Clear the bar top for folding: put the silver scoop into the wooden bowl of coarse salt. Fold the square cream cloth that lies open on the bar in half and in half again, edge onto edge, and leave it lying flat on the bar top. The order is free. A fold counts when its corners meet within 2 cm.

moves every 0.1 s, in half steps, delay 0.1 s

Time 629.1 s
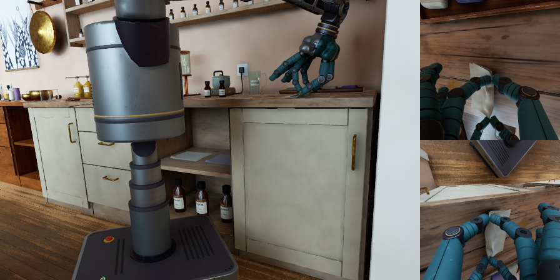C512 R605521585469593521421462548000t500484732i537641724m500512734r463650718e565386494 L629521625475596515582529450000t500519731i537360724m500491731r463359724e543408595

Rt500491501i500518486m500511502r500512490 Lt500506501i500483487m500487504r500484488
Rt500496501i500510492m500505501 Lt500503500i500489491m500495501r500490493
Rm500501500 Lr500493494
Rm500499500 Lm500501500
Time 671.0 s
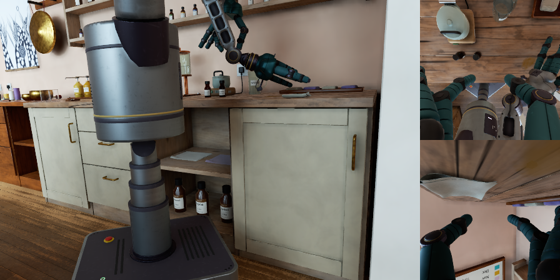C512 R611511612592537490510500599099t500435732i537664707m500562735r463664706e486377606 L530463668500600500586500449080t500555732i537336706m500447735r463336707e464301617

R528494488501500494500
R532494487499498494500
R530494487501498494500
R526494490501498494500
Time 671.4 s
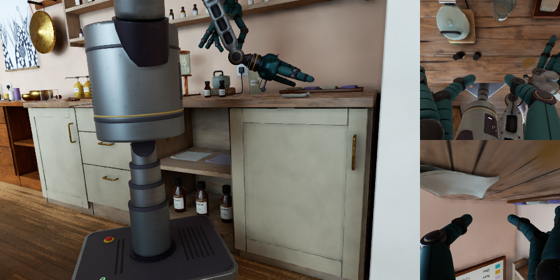C512 R617511611594534491510500600099t500435732i537664707m500562735r463664706e488381607 L530463668500600500586500449080t500555732i537336706m500447735r463336707e463301617

R523496491501498494500
R513500495
R505504495500500498500
R501502496
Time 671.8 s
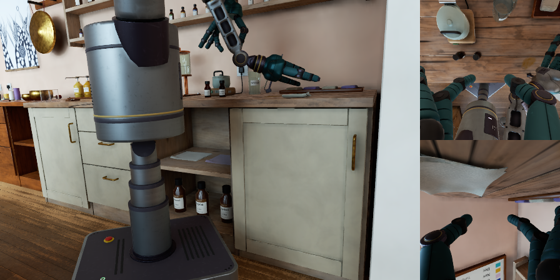C512 R621511610595531491509499600099t500435732i537664707m500562735r463664706e490384607 L530463668500600500586500449080t500555732i537336706m500447735r463336707e463301617

hold
hold
hold
hold
R485496499500498500500
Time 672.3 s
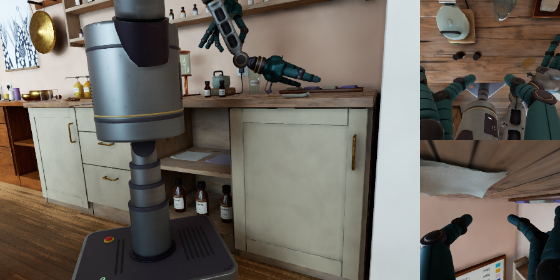C512 R622511609595531491509500600099t500435732i537664707m500562735r463664706e490385607 L530463668500600500586500449080t500555732i537336706m500447735r463336707e463301617

R472498502
R464498502500496500500
R466498502500496500500
R468498503500496500500
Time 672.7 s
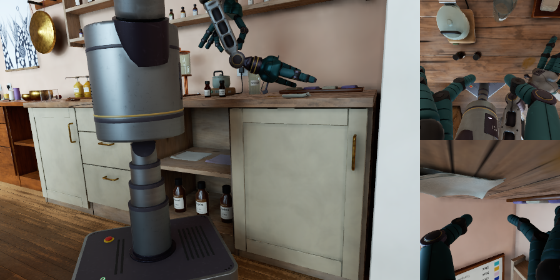C512 R615512610595531494506500600099t500435732i537664707m500562735r463664706e486383608 L530463668500600500586500449080t500555732i537336706m500447735r463336707e464301617

R470498503500498500500
R471498500500498500500
R473498500
R484496500
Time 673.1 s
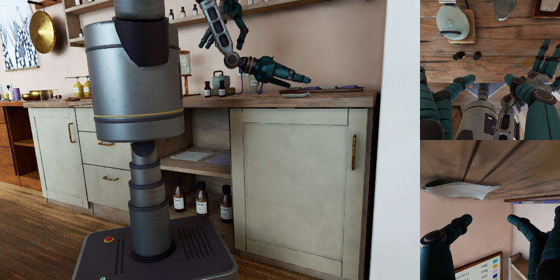C512 R610512611595531496504500600099t500435732i537664707m500562735r463664706e484383609 L530463668500600500586500449080t500555732i537336706m500447735r463336707e464301617

R494496499
R500498498500500500500
hold
hold
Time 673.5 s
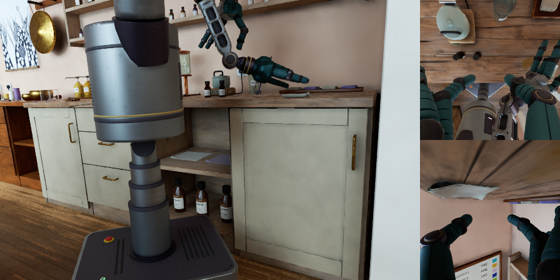C512 R608512612595531496504500600099t500435732i537664707m500562735r463664706e482382609 L530463668500600500586500449080t500555732i537336706m500447735r463336707e464301617

R499470496t500497500m500503500e493482497
R497440495t500492500m500508500e488454490
R493418489504500509500t500490500m500510500e494410473
R493412477506502517500e502382454
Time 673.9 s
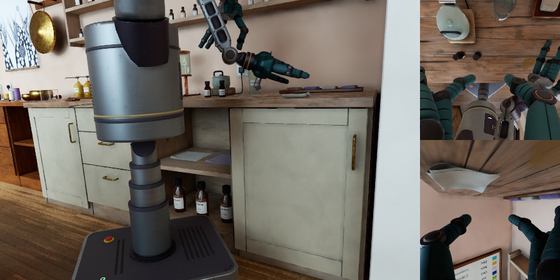C512 R608505611595532497503500600108t500431732i537664707m500567735r463664706e481378608 L530463668500600500586500449080t500555732i537336706m500447735r463336707e463301617

R495422466510504525500m500504499e497378448
R491442459511504530500e499388441
R489452457512504534500e514390425
R488456456512506536500e526392412
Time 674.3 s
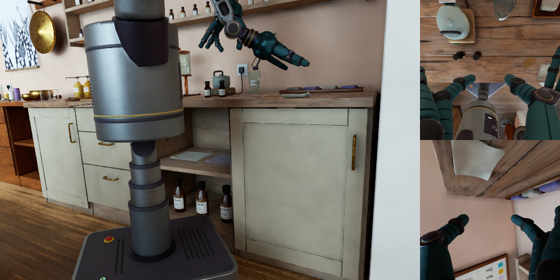C512 R606491604587550499505494600119t500425732i537664707m500573734r463664706e480352597 L530463668499600500586500449080t500555732i537336706m500447735r463336707e464301617

R491456451512508536500e524404413
R490458453510506537500
R490460455510506535500
R491466459509506531500e456480497
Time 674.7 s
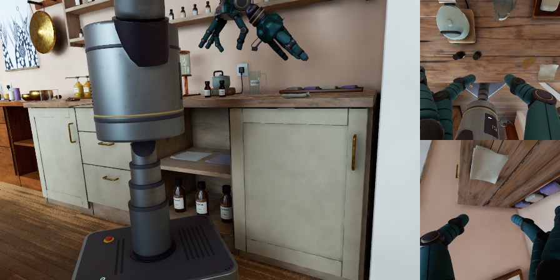C512 R603483595571571501510489599119t500425732i537664707m500573734r463664706e485329577 L530463668500600500586500449080t500555732i537336706m500447735r463336707e464301617

R492468465511506530500e425518549
R491464469508506529500e421540571
R493458469508506529500e449538558 L498496498
R490464457505508530500e482530539
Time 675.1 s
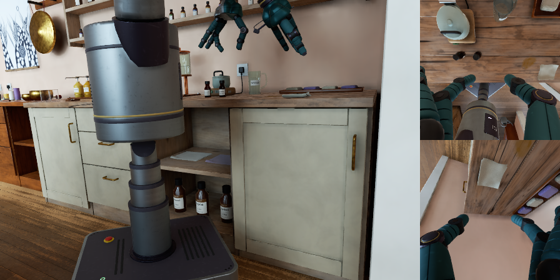C512 R601477588553585505516485598119t500425732i537664706m500573734r463664706e475326577 L530463668500600500586500449080t500555732i537336706m500447735r463336707e464301617

R495466460506508527500e511516514
R497476466503508524500e520514506
R497482478502504516500e521512503
R497488488500502508500e512512508
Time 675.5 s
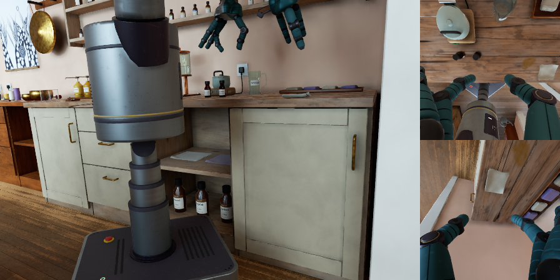C512 R599471580535593506523485596119t500425732i537664706m500573734r463664706e476327579 L530463668500600500586500449080t500555732i537336706m500447735r463336707e464301617

Re506510509
hold
hold
hold
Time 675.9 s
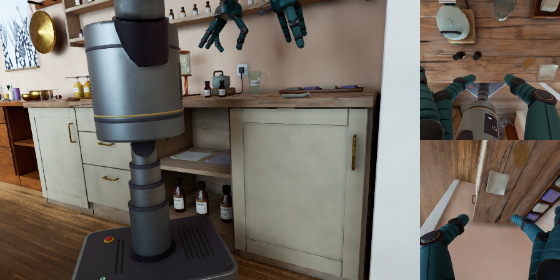C512 R599470580534594506524486596119t500425732i537664706m500573734r463664706e476328579 L530463668500600500586500449080t500555732i537336706m500447735r463336707e464301617

hold
R499496496
hold
hold
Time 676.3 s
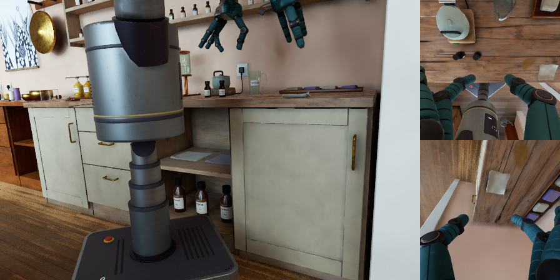C512 R599470580534594506524486596119t500425732i537664706m500573734r463664706e476328579 L530463668500600500586500449080t500555732i537336706m500447735r463336707e464301617

hold
hold
hold
hold
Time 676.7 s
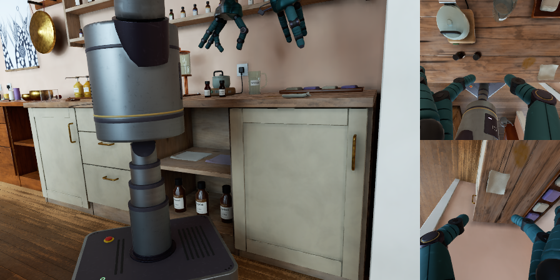C512 R599470580534594506524486596119t500425732i537664706m500573734r463664706e476328579 L530463668500600500586500449080t500555732i537336706m500447735r463336707e464301617

done
